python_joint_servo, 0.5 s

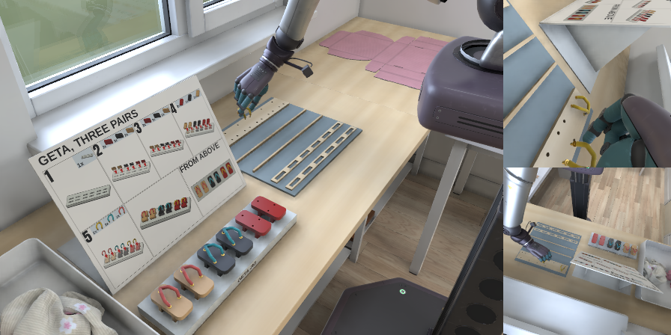R joints 2 81 -28 71 -86 -64 12, 628 -63 86, 35 -1 -94, 10 99 3, 19, tips 15 23 124, 15 70 125, 6 44 69, -10 41 61, -22 40 56. Torso joints 864. Base. Camera 58 839 703, 41 -67 -61, -85 -52 0
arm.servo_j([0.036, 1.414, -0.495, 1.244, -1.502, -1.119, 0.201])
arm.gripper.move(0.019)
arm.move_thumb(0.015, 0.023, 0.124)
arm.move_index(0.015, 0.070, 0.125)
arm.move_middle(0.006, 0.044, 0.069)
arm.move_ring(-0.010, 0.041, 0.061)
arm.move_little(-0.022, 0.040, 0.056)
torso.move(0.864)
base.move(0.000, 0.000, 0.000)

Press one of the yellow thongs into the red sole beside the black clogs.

arm.servo_j([-0.126, 1.219, -0.423, 1.714, -1.335, -1.042, -0.075])
arm.gripper.move(0.004)
arm.move_thumb(0.015, 0.027, 0.123)
arm.move_index(0.015, 0.066, 0.124)
arm.move_ring(-0.010, 0.041, 0.062)
arm.move_little(-0.021, 0.040, 0.056)
